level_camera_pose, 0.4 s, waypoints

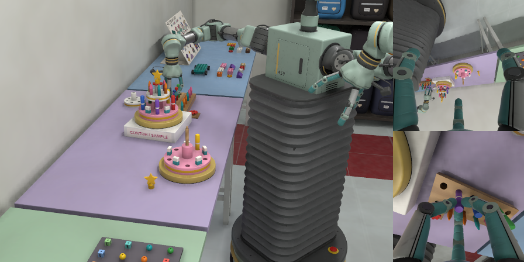R -110 742 1986, 0 100 0, 28 0 96, 11, tips 0 -12 146, 12 7 146, -12 7 146. L 415 489 1224, -37 91 21, -4 21 -98, 142, tips 0 82 147, 71 -41 147, -71 -41 147. Base. Camera 831, 0 43 90, 100 -1 0
R472686747500600500528500596011t500500500i500500500m500500500 L604622556463591521496521402142t500500500i500500500m500500500 B500500500

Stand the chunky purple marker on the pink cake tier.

R477667741500600500528500596000t500512494i484491490m516491490 L604622556463591522496522402142
